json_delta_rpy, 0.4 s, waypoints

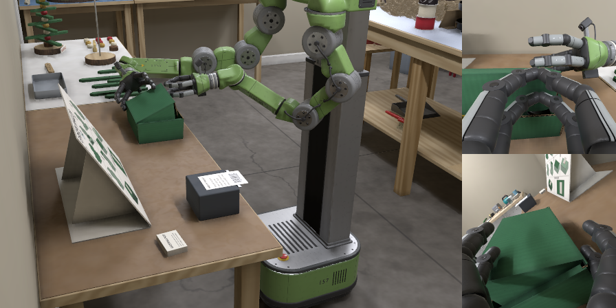R 651 -109 950, 12 99 -11, 81 -16 -57, 112, tips 19 -64 147, 18 63 147, -18 66 146, -18 -64 147. L 534 -93 959, 98 -16 -10, -16 -99 0, 0, tips 18 3 146, 18 -6 146, -18 -4 146, -18 5 146. Base. Camera 1068 1708 1574, -36 -83 -42, -92 40 1

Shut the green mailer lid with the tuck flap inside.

{"right": {"position": {"x": 0.5, "y": -0.4, "z": -2.0}, "rotation": {"roll": -0.1, "pitch": -1.1, "yaw": -0.5}, "thumb": {"thumb_x": 0.0, "thumb_y": 0.1, "thumb_z": 0.0}, "index": {"index_x": 0.0, "index_y": 0.3, "index_z": -0.1}, "middle": {"middle_x": 0.0, "middle_y": -5.5, "middle_z": 1.0}, "ring": {"ring_x": 0.0, "ring_y": -0.1, "ring_z": 0.0}}, "left": {"position": {"x": 4.1, "y": 0.7, "z": -5.2}, "rotation": {"roll": 0.1, "pitch": 0.1, "yaw": -0.5}, "thumb": {"thumb_x": 0.1, "thumb_y": -28.9, "thumb_z": -20.3}, "index": {"index_x": 0.0, "index_y": 41.9, "index_z": -32.9}, "middle": {"middle_x": 0.0, "middle_y": 41.4, "middle_z": -33.4}, "ring": {"ring_x": 0.0, "ring_y": -41.7, "ring_z": -32.7}}, "base": {"forward": 0.1, "left": 0.1, "turn_left": 0.0}}
